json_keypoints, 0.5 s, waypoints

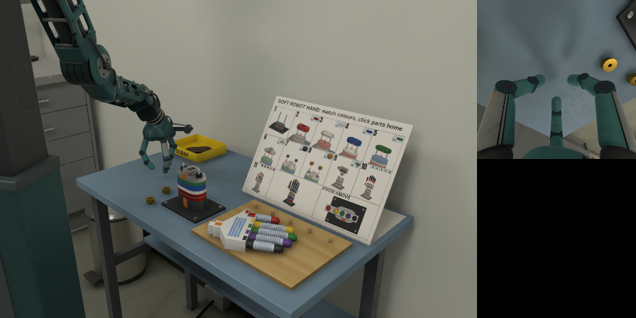R 515 -20 49, 1 0 -100, -95 30 -1, 44, tips 0 -30 152, 26 15 153, -26 15 153. Base. Camera -659 -592 590, 89 25 -38, 26 -97 -1
{"arm": {"points": [513.8, -20.3, 168.9, 544.8, -30.0, 49.1, 484.2, -10.6, 48.7], "thumb": [0.0, -30.3, 152.4], "index": [25.8, 14.9, 152.6], "middle": [-26.1, 15.1, 152.8]}, "base": [0.0, 0.0, 0.000]}

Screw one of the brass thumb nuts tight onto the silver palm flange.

{"arm": {"points": [515.5, -19.2, 168.5, 546.8, -29.1, 48.7, 485.8, -9.6, 48.3], "thumb": [0.0, -30.6, 152.7], "index": [26.0, 15.2, 152.7], "middle": [-26.6, 14.9, 152.9]}, "base": [-84.1, 4.5, -0.106]}
